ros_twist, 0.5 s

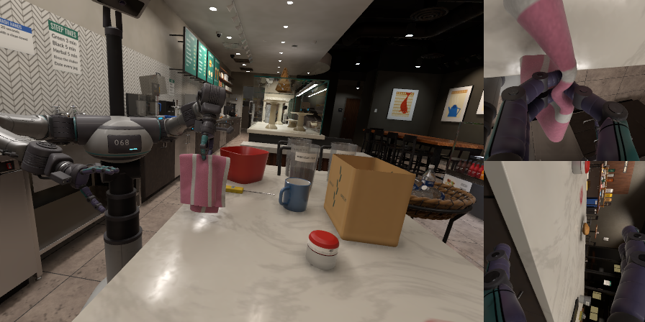R 471 -107 982, 72 62 -31, 22 22 95, 83, tips 0 -50 96, 8 49 97, -8 49 97. L 491 121 1044, 23 -23 -95, 67 -67 32, 0, tips 0 4 93, 8 -5 95, -8 -5 95. Camera 1007 -164 1176, -76 61 -22, 61 79 8

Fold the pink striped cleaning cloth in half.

right_twist: {linear: {x: 0.000, y: 0.000, z: 0.000}, angular: {x: 0.00, y: 0.00, z: 0.00}}
right_gripper: {position: 0.083}
right_thumb: {thumb_x: 0.000, thumb_y: 0.000, thumb_z: 0.000}
right_index: {index_x: 0.000, index_y: 0.000, index_z: 0.000}
right_middle: {middle_x: 0.000, middle_y: 0.000, middle_z: 0.000}
left_twist: {linear: {x: 0.000, y: 0.000, z: 0.000}, angular: {x: 0.00, y: 0.00, z: 0.00}}
left_gripper: {position: 0.000}
left_thumb: {thumb_x: 0.000, thumb_y: 0.000, thumb_z: 0.000}
left_index: {index_x: 0.000, index_y: 0.000, index_z: 0.000}
left_middle: {middle_x: 0.000, middle_y: 0.000, middle_z: 0.000}
